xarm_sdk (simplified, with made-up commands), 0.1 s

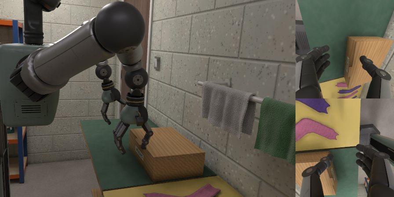R 367 -241 195, 1 4 -100, -100 3 -1, 59, tips 0 -39 145, 23 37 147, 0 37 147, -23 38 147. L 411 167 179, 31 -4 -95, 95 -2 31, 79, tips 0 49 145, 23 -48 146, 0 -48 147, -23 -47 147. Base. Camera 118 -1019 527, 35 92 -20, 94 -34 6
right.set_servo_cartesian([367.3, -240.7, 194.8, -179.4, 2.2, -91.4])
right.set_gripper_position(396)
right.move_thumb(0.0, -39.2, 145.1)
right.move_index(23.0, 37.4, 146.7)
right.move_middle(0.0, 37.3, 147.0)
right.move_ring(-23.0, 38.0, 146.6)
left.set_servo_cartesian([410.5, 166.9, 179.2, 162.0, 1.7, 88.4])
left.set_gripper_position(535)
left.move_thumb(0.0, 49.4, 144.7)
left.move_index(23.0, -47.5, 146.5)
left.move_middle(0.0, -47.7, 146.7)
left.move_ring(-23.0, -47.5, 146.8)
base.move(0.0, 0.0, 0.0)

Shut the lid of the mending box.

right.set_servo_cartesian([367.4, -240.4, 194.8, -179.4, 2.1, -91.4])
right.set_gripper_position(400)
right.move_thumb(0.0, -39.7, 145.1)
right.move_index(23.0, 37.7, 146.7)
right.move_middle(0.0, 36.9, 147.0)
right.move_ring(-23.0, 38.3, 146.7)
left.set_servo_cartesian([406.4, 196.4, 189.1, 165.6, 1.6, 88.5])
left.set_gripper_position(536)
left.move_thumb(0.0, 49.8, 144.7)
left.move_index(23.0, -47.9, 146.5)
left.move_middle(0.0, -48.0, 146.7)
left.move_ring(-23.0, -47.8, 146.8)
base.move(-0.1, 0.1, 0.0)
